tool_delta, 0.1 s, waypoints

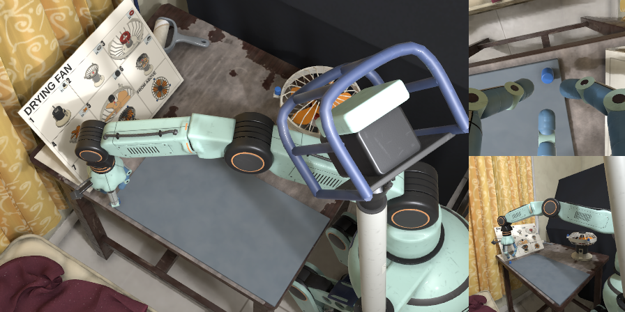R -328 1593 768, 0 100 0, -27 0 96, 30, tips 0 -23 147, 19 12 146, -20 12 147. Base. Camera 1664, -2 88 48, 100 2 0

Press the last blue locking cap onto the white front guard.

R500501500499501500501t500500500i500500500m500500500 B500500500
